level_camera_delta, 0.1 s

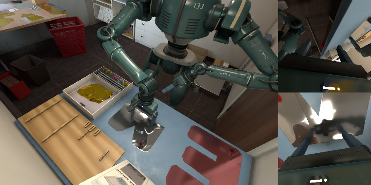R 67 578 370, 0 100 1, -80 0 59, 110. L 208 552 534, -66 75 -6, -52 -51 -68, 86. Base. Camera 1371, 6 74 67, 100 -8 0

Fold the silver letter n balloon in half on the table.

R498494499500500500500 L500500500 B500500500
